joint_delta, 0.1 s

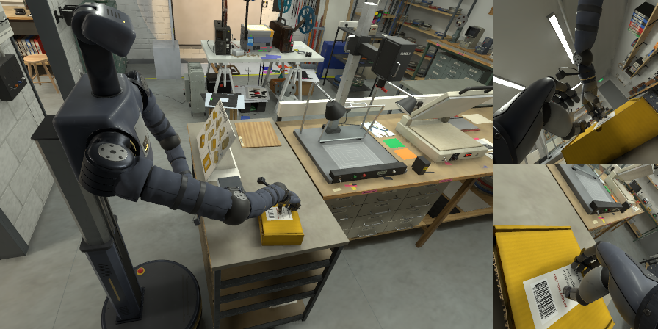R joints 66 11 -102 52 64 -26 24, 657 -10 949, 2 2 -100, 83 56 3, 35, tips 16 18 124, 21 69 125, 4 69 125, -12 70 122, -28 71 110. L joints 19 20 -85 76 -97 -75 123, 470 10 985, 93 -16 -33, -31 14 -94, 36, tips 14 -22 124, 21 -72 125, 4 -73 125, -12 -72 122, -28 -74 109. Torso joints 920. Base. Camera 261 -765 1860, 20 75 -63, 98 -20 8

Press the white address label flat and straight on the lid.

R496516500546435489567496t500505500i500498500m500499500r500500500l500500500 L500500500500500500500499t500500500i500500500m500501500r500500500l500500500 B500500500
